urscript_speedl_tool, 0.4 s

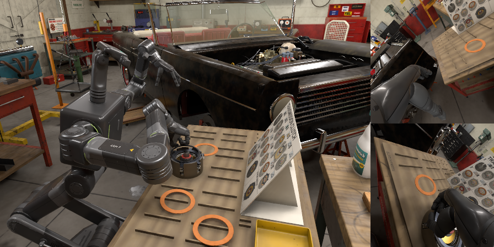R -40 563 1039, 0 100 0, 92 0 38, 0, tips 18 36 107, 19 58 108, 6 43 74, -10 40 66, -21 39 60. L -110 390 1446, 0 100 0, -99 0 11, 96, tips 15 12 123, 21 -106 124, 4 -106 125, -13 -107 122, -28 -104 102. Base. Camera 642, -1 40 92, 100 3 0

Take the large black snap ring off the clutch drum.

speedl(in_tool([-0.013, -0.001, 0.000, 0.00, 0.00, 0.00]), a=5) # right
rq_move(255) # right
set_thumb([0.000, 0.000, 0.000]) # right
set_index([0.000, 0.000, 0.000]) # right
set_middle([0.000, 0.000, 0.000]) # right
set_ring([0.000, 0.000, 0.000]) # right
set_little([0.000, 0.000, 0.000]) # right
speedl(in_tool([0.000, 0.000, 0.000, 0.00, 0.00, 0.00]), a=5) # left
rq_move(0) # left
set_thumb([0.000, 0.000, 0.000]) # left
set_index([0.000, 0.000, 0.000]) # left
set_middle([0.000, 0.000, 0.000]) # left
set_ring([0.000, 0.000, 0.000]) # left
set_little([0.000, 0.000, 0.000]) # left
set_base([0.000, 0.000, 0.000])
